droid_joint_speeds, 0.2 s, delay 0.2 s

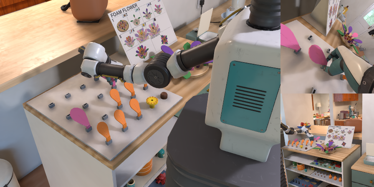R joints 48 1 37 -35 -94 105, 570 -348 49, 1 0 -100, -26 -97 0, 4, tips 15 33 124, 16 60 125, 6 45 63, -10 43 56, -22 42 51. Torso joints 397. Base. Camera -7 583 774, 35 -73 -59, -91 -42 -2

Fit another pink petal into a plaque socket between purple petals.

[-0.01, 0.00, 0.23, -0.01, -0.18, -0.13, 1.00, -0.005, -0.007, 0.004, -0.001, 0.006, 0.002, 0.000, 0.000, 0.000, 0.000, 0.000, 0.000, 0.000, 0.000, 0.000, 0.000, 0.000, 0.000, 0.00]
